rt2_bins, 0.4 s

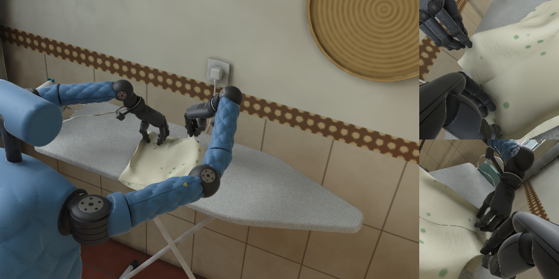R 669 -275 972, 16 8 -98, 3 100 9, 0, tips 15 43 122, 24 55 126, 6 49 123, -13 48 121. L 654 -124 899, 10 4 -99, -41 91 0, 22, tips 17 -28 124, 25 -66 125, 6 -66 124, -14 -66 121. Camera -645 -861 1930, 77 31 -56, 42 -91 7

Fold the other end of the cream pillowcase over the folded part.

0 128 128 128 128 128 128 255 128 128 128 128 127 128 128 128 128 128 128 128 123 131 149 124 126 134 191 128 129 128 128 126 128 128 127 128 128 127 128
